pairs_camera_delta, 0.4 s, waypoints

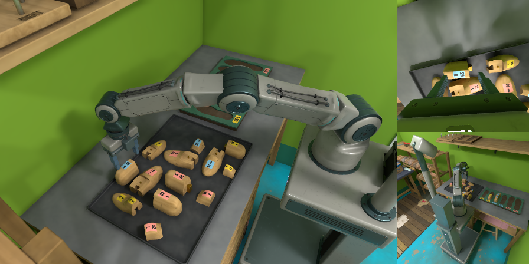R -242 87 920, 0 70 71, 61 -57 56, 73. Base. Camera 802, 0 -71 -71

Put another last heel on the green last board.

position x=-8 y=+14 z=-1 rotation rx=-0.5 ry=-2.6 rz=-2.4 | base forward=+0 left=+0 turn_left=+0.0
